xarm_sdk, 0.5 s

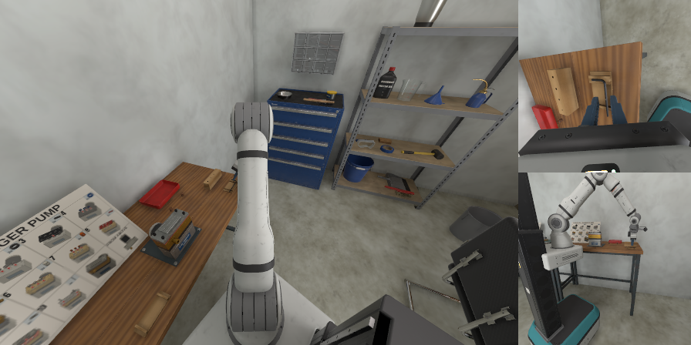R 511 -379 859, 44 16 -88, -83 -30 -47, 20. Base. Head -51 40. Camera -23 84 1496, 48 -59 -64, -77 -63 0
arm.set_servo_cartesian([510.8, -378.6, 858.8, -152.0, -0.1, -70.1])
arm.set_gripper_position(158)
base.move(0.0, 0.0, 0.0)
head.move(-50.8, 40.1)

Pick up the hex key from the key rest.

arm.set_servo_cartesian([519.8, -373.4, 836.4, -152.0, -0.2, -69.8])
arm.set_gripper_position(89)
base.move(0.0, 0.1, 0.0)
